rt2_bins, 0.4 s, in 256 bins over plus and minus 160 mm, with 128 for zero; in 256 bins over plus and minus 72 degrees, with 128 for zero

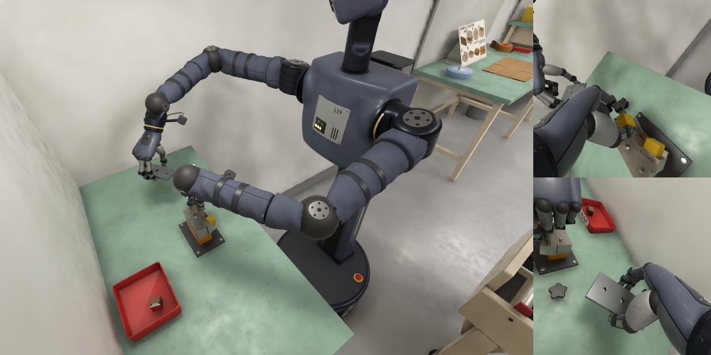R 592 -313 143, 0 0 -100, 84 54 0, 46, tips 15 16 124, 24 77 125, 6 77 125, -10 43 56, -22 42 51. L 531 -120 112, 5 -2 -100, 33 94 0, 8, tips 17 -32 124, 17 -65 125, 7 -45 62, -10 -43 56, -22 -42 51. Base. Camera 688 466 737, -43 -60 -68, -81 59 -1

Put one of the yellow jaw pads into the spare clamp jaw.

0 128 128 128 128 128 128 170 128 128 128 128 128 128 128 128 128 128 128 128 128 128 128 127 128 128 128 128 128 255 128 128 128 128 128 128 128 128 128 128 128 128 128 128 128 128 128 128
